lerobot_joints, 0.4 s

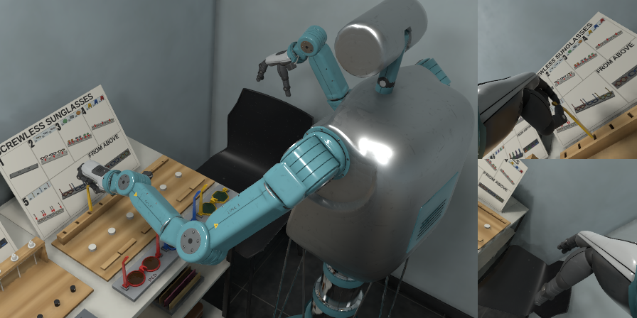R joints 35 10 -12 119 9 -112 16, 485 -201 309, 0 0 -100, 100 0 0, 96, tips 15 -12 123, 21 106 124, 4 106 125. L joints 28 36 -23 74 0 -29 46, 633 407 164, 49 9 -86, -85 -18 -50, 0, tips 18 -36 106, 19 -54 107, 7 -44 66. Torso joints 426. Base. Camera -411 990 1264, 49 -58 -65, -72 -69 7
{"right_j1.pos": 34.5, "right_j2.pos": 9.8, "right_j3.pos": -11.6, "right_j4.pos": 119.1, "right_j5.pos": 9.1, "right_j6.pos": -111.5, "right_j7.pos": 16.0, "right_grip.pos": 100, "right_thumb_x.pos": 15.0, "right_thumb_y.pos": -11.9, "right_thumb_z.pos": 123.1, "right_index_x.pos": 21.2, "right_index_y.pos": 105.6, "right_index_z.pos": 124.3, "right_middle_x.pos": 4.0, "right_middle_y.pos": 106.1, "right_middle_z.pos": 125.3, "left_j1.pos": 27.8, "left_j2.pos": 35.9, "left_j3.pos": -23.2, "left_j4.pos": 74.5, "left_j5.pos": -0.1, "left_j6.pos": -29.0, "left_j7.pos": 46.2, "left_grip.pos": 0, "left_thumb_x.pos": 17.8, "left_thumb_y.pos": -35.9, "left_thumb_z.pos": 105.5, "left_index_x.pos": 18.8, "left_index_y.pos": -54.3, "left_index_z.pos": 107.5, "left_middle_x.pos": 6.7, "left_middle_y.pos": -43.7, "left_middle_z.pos": 66.0, "t1.pos": 426.0, "forward.pos": 0.0, "left.pos": 0.0, "turn_left.pos": 0.0}

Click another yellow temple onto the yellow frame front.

{"right_j1.pos": 34.5, "right_j2.pos": 9.8, "right_j3.pos": -11.6, "right_j4.pos": 119.2, "right_j5.pos": 9.1, "right_j6.pos": -111.5, "right_j7.pos": 16.0, "right_grip.pos": 100, "right_thumb_x.pos": 15.0, "right_thumb_y.pos": -11.9, "right_thumb_z.pos": 123.1, "right_index_x.pos": 21.2, "right_index_y.pos": 105.6, "right_index_z.pos": 124.3, "right_middle_x.pos": 4.0, "right_middle_y.pos": 106.1, "right_middle_z.pos": 125.3, "left_j1.pos": 26.5, "left_j2.pos": 35.2, "left_j3.pos": -22.5, "left_j4.pos": 77.0, "left_j5.pos": -1.4, "left_j6.pos": -30.7, "left_j7.pos": 46.6, "left_grip.pos": 0, "left_thumb_x.pos": 18.0, "left_thumb_y.pos": -39.1, "left_thumb_z.pos": 104.0, "left_index_x.pos": 19.2, "left_index_y.pos": -50.5, "left_index_z.pos": 105.5, "left_middle_x.pos": 6.7, "left_middle_y.pos": -44.7, "left_middle_z.pos": 62.2, "t1.pos": 425.9, "forward.pos": 0.0, "left.pos": 0.0, "turn_left.pos": 0.0}
